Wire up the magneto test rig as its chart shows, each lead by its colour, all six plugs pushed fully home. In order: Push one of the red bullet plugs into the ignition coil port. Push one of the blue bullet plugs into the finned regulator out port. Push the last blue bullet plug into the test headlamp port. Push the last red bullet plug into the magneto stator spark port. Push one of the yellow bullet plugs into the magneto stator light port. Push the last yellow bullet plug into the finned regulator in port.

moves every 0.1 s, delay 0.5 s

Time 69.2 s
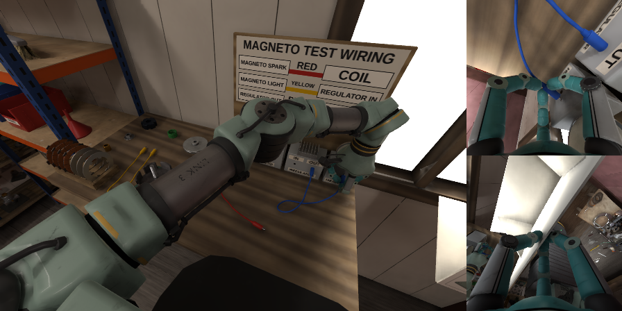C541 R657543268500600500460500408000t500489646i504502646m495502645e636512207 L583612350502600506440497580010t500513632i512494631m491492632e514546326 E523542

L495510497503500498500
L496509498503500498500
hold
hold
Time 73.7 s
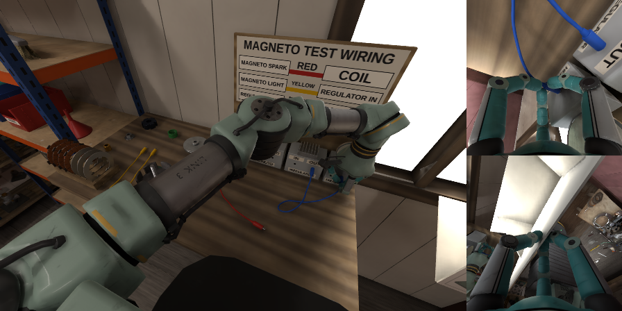C541 R658543268500600500460500408000t500489646i504502646m495502645e636512208 L584612352505599512439493579010t500514635i511494631m492491633e512546328 E523542

L500497507502501499500
hold
hold
L499497504t500486490m513511489
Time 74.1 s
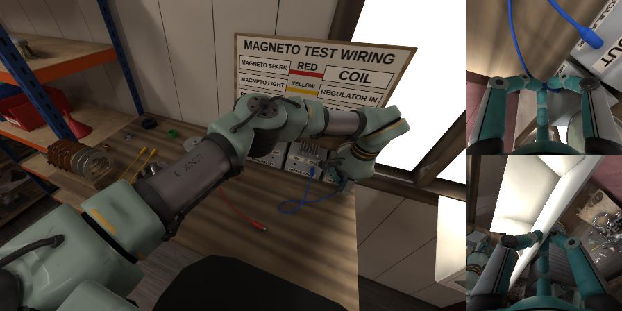C541 R658542268500600500460500408000t500489646i504502646m495502645e636512208 L584613352507598518439490579010t500514635i511493630m492491633e511545329 E523542

L498497501t500490492i491505495m509509492
L497498499t500501497i502499500m497502497
L496498497t500508497i508496502m490497499
L496498497t500509498i510495502m488497499
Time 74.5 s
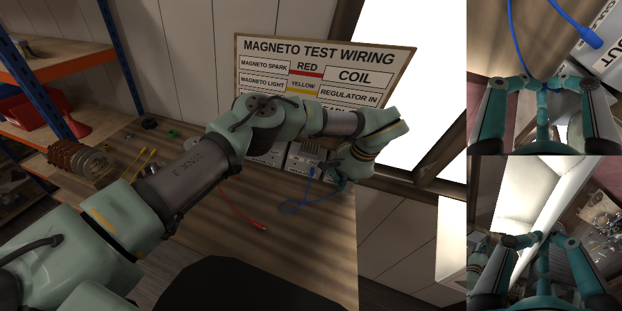C541 R658543268500600500460500408000t500489646i504502646m495502645e636512208 L584613352508598518439490579010t500514635i511493630m492491633e511545329 E523542

L495497495t500509499i511495503m489497501
L493490492t500503500i510495503m495499501
L488480489
L477470484i504498501
